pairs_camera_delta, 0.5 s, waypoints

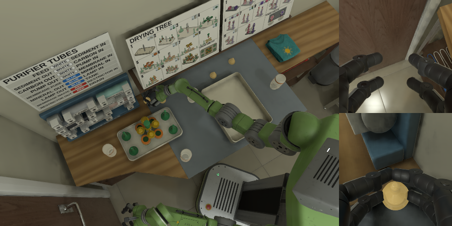R -139 -84 1479, -81 26 52, -10 -94 32, 0, tips 18 -8 140, 18 2 137, -18 22 145, -18 -23 145. L -189 471 1123, -64 32 70, -11 -94 33, 32, tips 18 24 147, 18 -24 147, -18 -24 146, -18 24 146. Base. Camera 1397, -1 -33 -95

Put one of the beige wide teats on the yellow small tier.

R: position x=+3 y=-4 z=-34 grip=+29 thumb thumb_x=+0 thumb_y=-15 thumb_z=+7 index index_x=+0 index_y=+20 index_z=+9 middle middle_x=+0 middle_y=+1 middle_z=+2 ring ring_x=+0 ring_y=+0 ring_z=+2 | L: position x=+0 y=+0 z=+0 rotation rx=+0.1 ry=+0.0 rz=+0.0 grip=+1 thumb thumb_x=+0 thumb_y=+0 thumb_z=+0 index index_x=+0 index_y=+0 index_z=+0 middle middle_x=+0 middle_y=+0 middle_z=+0 ring ring_x=+0 ring_y=+0 ring_z=+0 | base forward=+0 left=+0 turn_left=+0.0
